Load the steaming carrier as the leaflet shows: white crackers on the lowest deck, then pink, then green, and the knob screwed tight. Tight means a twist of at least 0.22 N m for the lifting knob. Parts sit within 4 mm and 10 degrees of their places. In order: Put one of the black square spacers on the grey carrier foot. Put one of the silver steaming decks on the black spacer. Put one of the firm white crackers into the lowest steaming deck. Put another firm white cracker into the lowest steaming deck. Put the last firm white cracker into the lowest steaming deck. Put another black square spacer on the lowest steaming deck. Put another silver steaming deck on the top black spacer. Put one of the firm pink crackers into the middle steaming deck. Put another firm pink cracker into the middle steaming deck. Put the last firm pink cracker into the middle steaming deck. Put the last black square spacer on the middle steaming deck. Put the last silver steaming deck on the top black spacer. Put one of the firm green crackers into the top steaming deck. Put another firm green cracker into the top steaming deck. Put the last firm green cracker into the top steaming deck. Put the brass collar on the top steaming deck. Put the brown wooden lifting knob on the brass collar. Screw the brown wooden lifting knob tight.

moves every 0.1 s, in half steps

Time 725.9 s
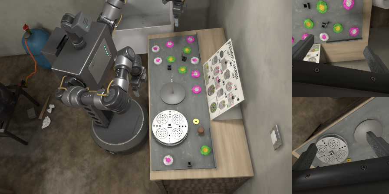C560 R447804432500600500533500594110e433729373 L509798549500600500533500594110e457715582

hold
B502500506
B506500518
B510500529
L502502504 B511500528
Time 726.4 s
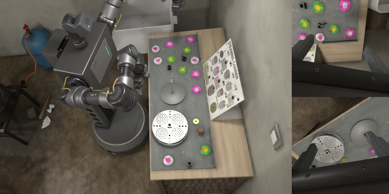C560 R452804436500600500528500596110e440729376 L507798556500600500528500596110e454715585

B506500515
L498500499
R493498496
L494494494
hold
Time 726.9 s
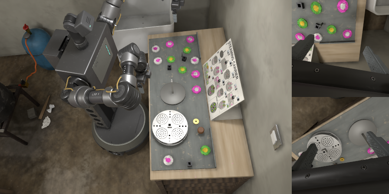C560 R453804437500600500526500596110e444729378 L506797558500600500526500596110e452715587

hold
hold
hold
hold
hold
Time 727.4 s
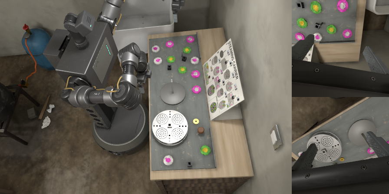C560 R454804437500600500526500596110e444729378 L506798558500600500526500596110e452715587

L499500502
L501500506500504500500
L498498511498508499500
L495496516497512498500
L491496522498516496500
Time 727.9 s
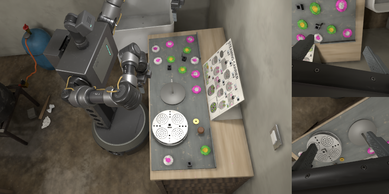C560 R454804437500600500526500596110e444729378 L506797560501600499532501595110e451716589

L489496529498520496500
L490496531496526495500
L488498535494530494500e465506533
L484500537494534494500
L481502538495538492500
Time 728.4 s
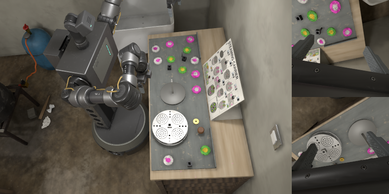C560 R454804437500600500526500596110e444730378 L503797568505600494554503584110e444717596

L481506538494544491500
L479510537492548490500e457524546
L476516535490552489500e454528547
L475520529491556487500
L475524525491562485500
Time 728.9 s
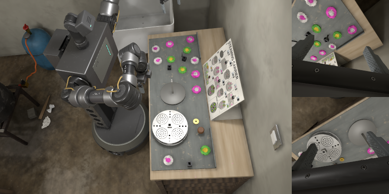C560 R454804438500600500526500596110e444729378 L497800576509598484585501553110e433724608

L476528516490566482500
L479532508491568480500
L480538497490572478500
L482540487491574473500
L485540474490580470500
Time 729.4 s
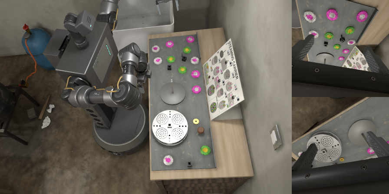C560 R454804438500600500526500596110e444729378 L493808577513594470599487503110e424738618

L488538466490582468500e487570528
L492538457491582466500e496574521
L495538445491584461500e503578518
L497534437492586457500e511574512
L500528429491586454500e519570507
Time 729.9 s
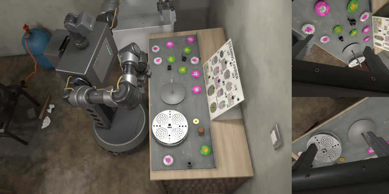C560 R454804438500600500526500596110e444729378 L491818564514586451564454438110e424756623

L499524422492586453500e526566500
L500520417493584451500e533564497
L500512417492584448500e536558492
L501504416491582447500e541550488
Re501498498 L497504414492582445500e544544483
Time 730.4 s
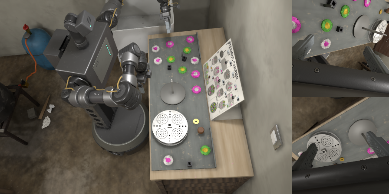C560 R454804437500600500526500596110e444729378 L491822546510578439495439421110e432771622

L497500414493578446500e546536479
L497494418495574445500e546528479
L494492423495570447500e545522476
L492490426496566450500e546518475
L491488431495562452500e546512475
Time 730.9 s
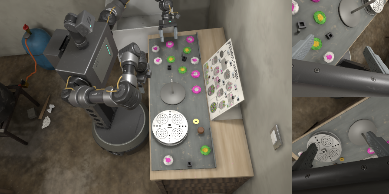C560 R454804437500600500526500596110e444729378 L490821527503573432427455449110e443778617

L492488438494556456500e541508476
L490488444495552459500e538504477
L490488451497546463500e533500478
L490490459498540466500e529498480
L492490464497536470500e526500481
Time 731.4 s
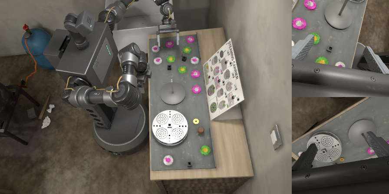C560 R454804437500600500526500596110e444729378 L488818513497571430401486490110e452779611

L492492471499530476500e521494485
L493494477498524480500
L494496482500518486500
L496496488498512492500
hold
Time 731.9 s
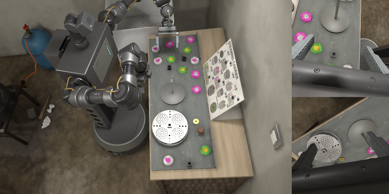C560 R454804437500600500526500596110e444729378 L487816508495571429400500507110e457779608

hold
L500500500500500500500
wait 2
R504512486501510506500e497502486 L499516502
R512524470504524512500e491504469 L501536503
R524540451510542522500e482508446 L502564501
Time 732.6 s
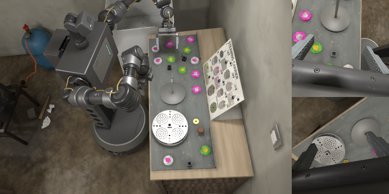C560 R455806435496600501533500594110e443730375 L487820508495571429400500507110e456780608

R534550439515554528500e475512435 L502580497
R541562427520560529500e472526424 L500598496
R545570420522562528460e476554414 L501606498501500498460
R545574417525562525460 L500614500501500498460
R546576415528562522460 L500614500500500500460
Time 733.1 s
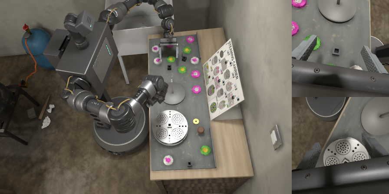C560 R464821418478595523573500568090e438740357 L487843508495571430400500508099e455788607

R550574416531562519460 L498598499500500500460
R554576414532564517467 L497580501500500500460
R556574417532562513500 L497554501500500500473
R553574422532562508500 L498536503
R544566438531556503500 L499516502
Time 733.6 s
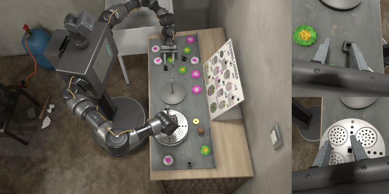C560 R479841396489580560599501517043e428764338 L487861508494571429400500508043e455796605

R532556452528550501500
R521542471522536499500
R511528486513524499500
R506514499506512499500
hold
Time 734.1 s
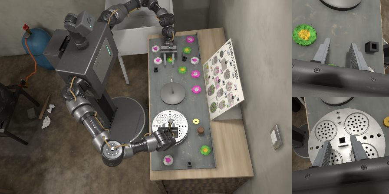C560 R482849391504571570600500494043e419777330 L487861508494571430400500508043e455796605

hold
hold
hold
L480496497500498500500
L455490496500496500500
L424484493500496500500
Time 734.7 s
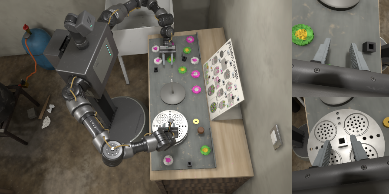C560 R483849391504571570600500494043e419777330 L485861508495571430400500507043e453796607

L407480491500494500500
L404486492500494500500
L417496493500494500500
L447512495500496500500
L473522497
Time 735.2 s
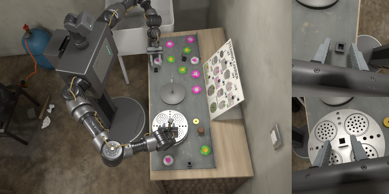C560 R482849391504571570600500494043e419777330 L464859506499571430400500502043e446794612

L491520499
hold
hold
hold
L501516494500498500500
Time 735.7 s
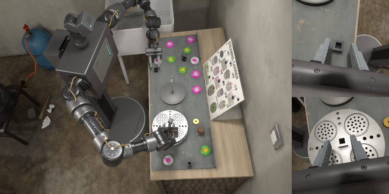C560 R482849391504571570600500494043e419777330 L463862505499571430400500502043e446796612

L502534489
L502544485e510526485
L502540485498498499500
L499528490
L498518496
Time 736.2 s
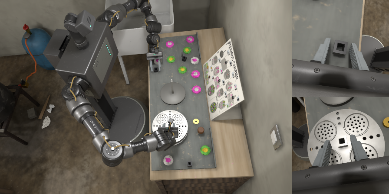C560 R483849391504571570600500494043e419777330 L463870502500570429400500500043e447801609

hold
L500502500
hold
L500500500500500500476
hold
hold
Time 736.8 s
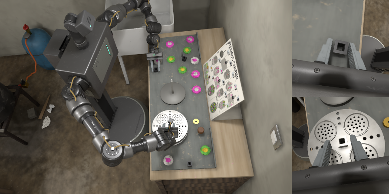C560 R482849391504571570600500494043e419777330 L463871502500570429400500500028e447802609

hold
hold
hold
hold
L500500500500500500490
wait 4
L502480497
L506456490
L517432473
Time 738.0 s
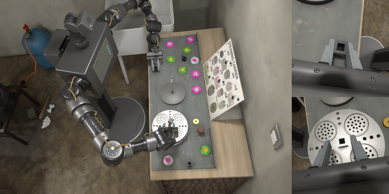C560 R483849391504571570600500494043e419777330 L464867502500570429400500500026e448800609

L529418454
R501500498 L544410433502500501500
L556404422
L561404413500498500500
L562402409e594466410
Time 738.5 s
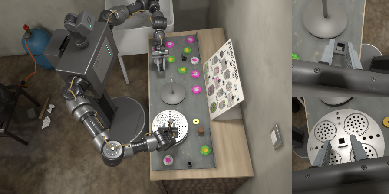C560 R483849391504571570600500494043e419777330 L475846486500571429400500499026e464797596

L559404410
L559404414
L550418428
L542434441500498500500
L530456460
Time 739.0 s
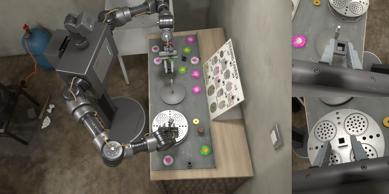C560 R483849391504571570600500494043e419777330 L489824466501571429400500498026e482787576

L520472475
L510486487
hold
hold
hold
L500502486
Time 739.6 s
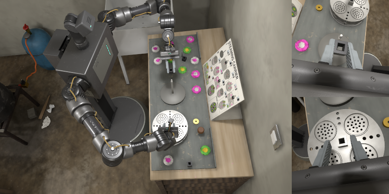C560 R483849391504571570600500494043e419777330 L490821464501571429400500498026e484785572

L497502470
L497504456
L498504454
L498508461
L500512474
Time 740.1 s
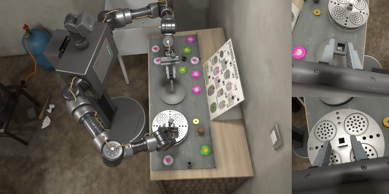C560 R483849391504571570600500494043e419777330 L490823454501571429400500498026e487786564

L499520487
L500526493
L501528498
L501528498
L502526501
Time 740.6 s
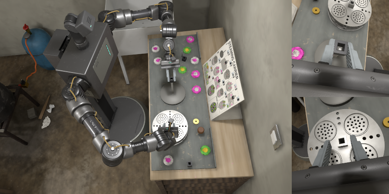C560 R483849391504571570600500494043e419777330 L490828453501571429400500498026e487790562

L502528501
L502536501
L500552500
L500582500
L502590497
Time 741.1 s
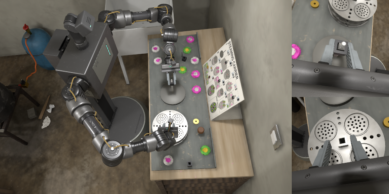C560 R482849391504571570600500494043e419777330 L490838453502571429400500498026e485797563

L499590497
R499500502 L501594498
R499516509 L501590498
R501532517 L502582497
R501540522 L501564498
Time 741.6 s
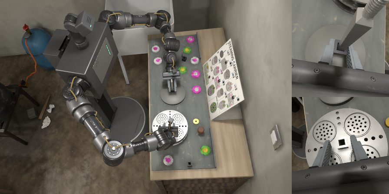C560 R483852393504571570600500494043e420779331 L490859453501571429400500499026e480811563

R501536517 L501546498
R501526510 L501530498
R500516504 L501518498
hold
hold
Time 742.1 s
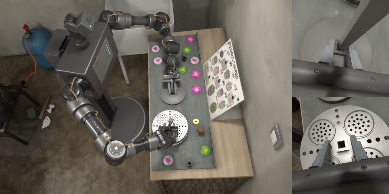C560 R483857395504571570600500494043e421783332 L490867453501571429400500498026e478815563

hold
R500500500500500500475 L501500498500500500515
hold
hold
hold
hold
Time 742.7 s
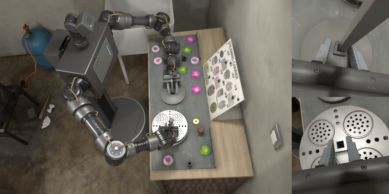C560 R483857395504571570600500494025e421783332 L491867453501571429400500498041e478815563

hold
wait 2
R500480504500500500490 L497488517503502499500
R500456512 L494476536507504500500
R504426531501498498500 L490466565510506499500e506452544
R506408551500496500500 L485468588512508500531
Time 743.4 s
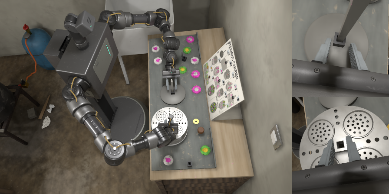C560 R483849399504571570600500494026e421779332 L489862461500574433400501501041e479810567

R511398577500494500500 L478472611514508500500
R513398593 L469478625514510500500
R512398605502496501500 L464488633516510501500
R510400608503496499500 L465496636514510500500
R512404613501496498500 L462500637514510500500
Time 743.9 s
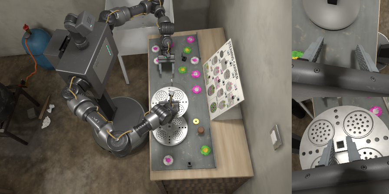C560 R486824422501571571600500498026e429769338 L482859491496581442400501508072e471798588

R514418617500496500500e556456561 L457502636514510500500
R518446627500496500500e563470573 L457502636517510499500
R520480630e566490584 L458502639517510499500
R516510614501496498500 L462502637515510498500
R513524588 L463500635514510500500
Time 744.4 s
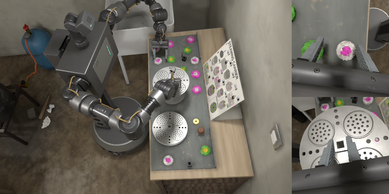C560 R489817451499571570600500501026e444764356 L472859524493588453401501516072e453787609

R504526557 L462504632515510498500
R502518534 L464506626515508498500
R500508514 L466514611514508497500
R500502504 L472518586511506497500
R500500500502498501500 L481524557508506498500
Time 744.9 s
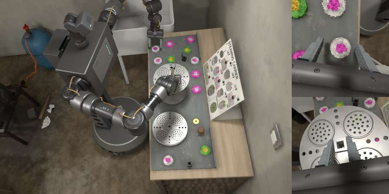C560 R490820458499571570600500501026e447767362 L464861549492592463403501522072e434777621

L491522530507504500500
L497516512
hold
hold
hold
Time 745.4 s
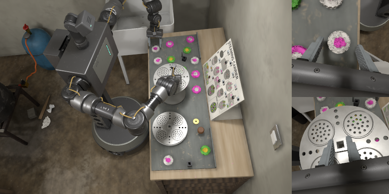C560 R490820458498570571600500502026e448767362 L463864553491594466403500524072e433776621

hold
R501508498
R501518498
R498524499
R498524499
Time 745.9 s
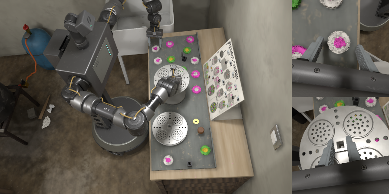C560 R490824458498570571600500502026e448769362 L463864553491594466403500524072e433776621

R498524499
R501524498
R500524500
R500526500
R500532500
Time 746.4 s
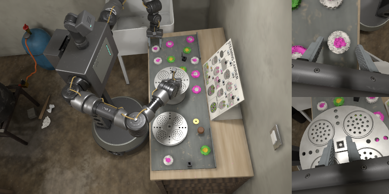C560 R490830458498570571600500502026e448773362 L463864553491594466403500524072e433776621

R501538498
R499550497
R499560497
R498570499
R498574499 L498502499
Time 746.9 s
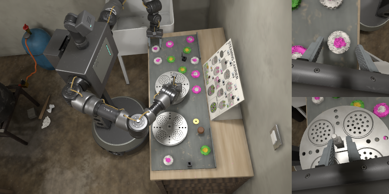C560 R490845458498570571600500502026e448781364 L463864553492594466403500524072e433776621

R499574497498502499500 L499514497
R499562497 L500526496
R499550497 L500534493
R499536497500500500500 L500530493
R499522497 L499522494
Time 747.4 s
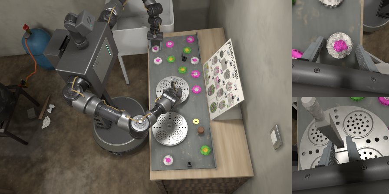C560 R490858458499571571600500502026e448789366 L463871552491594466403500524072e435779620

R498510499 L499510497
R498504499
hold
hold
R498500499500500500515 L500500500500500500481
R498500499500500500514
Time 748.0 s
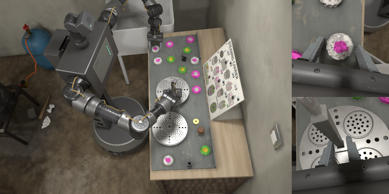C560 R490859458499571571600500502027e448790366 L463871552491594466403500524072e436780620

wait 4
L500500500500500500494
hold
hold
R501488484497502501500 L501482491
R501476465496502500500 L503466476
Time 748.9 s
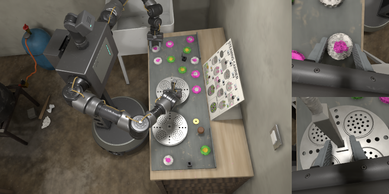C560 R490858457499571570600500501040e447790365 L463871551491594466403500524057e436780620

R499468438493504500500 L509454449
R495470414490506501532 L512456420
R491476390487508501500 L517462393e586532450
R489488378486508500500 L521470379
R487498367486508500500 L525474369
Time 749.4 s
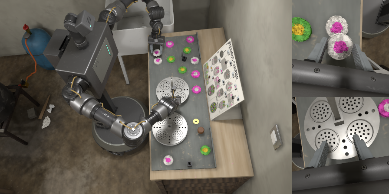C560 R489852435503577564600500496062e441781352 L466861532492594466403500524057e451785611

R488506365487508501500 L523474366
R487510362487508501500 L523474366498500499500e611512387
R484512360487508501500e449474447 L523472366e606484380
R479512360487508501500 L523474368e596470373
R479510364487508501500 L523474368e582478369
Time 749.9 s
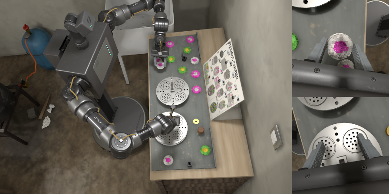C560 R486854405506583556599500490072e428775337 L472856503492593465403500524057e478786584

R480512367486508503500 L520480366e569474366
R486508368486508503500 L519482368e558472366
R484508367486508503500 L517488383e542478380
R482510366486508503500 L513496407
R480512367486508503500 L509502440
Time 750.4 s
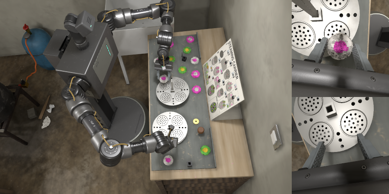C560 R482857369508589545598500482072e418771329 L477852470491594466403500524057e491782554

R481516372486508503500 L507510467
R484522391486508503500 L503510488
R489524415487506501500
R491526447492504502500
R493524470494504501500
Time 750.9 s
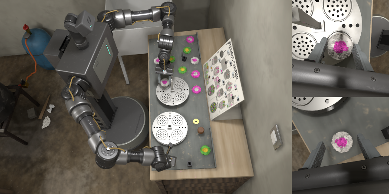C560 R478862345509593536597500477072e415771327 L478853466492593465403500524057e491783550

R497516489
hold
hold
hold
hold
R501514506 L500512500
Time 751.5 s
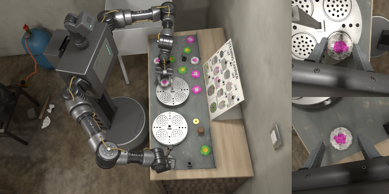C560 R478864343509593535597500476072e415772327 L478853466492593465403500524057e491783550

R502526508 L499524502
R502536508 L497532501
R501532506 L498528499
R500524504 L498522499
R499512502 L500512500
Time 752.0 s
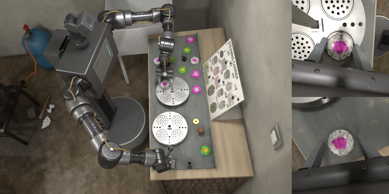C560 R478871345509593535597500476072e416776328 L478859466492593465403500524057e491787550

L500506500
hold
hold
R500500500500500500481 L500500500500500500514
L500500500500500500511
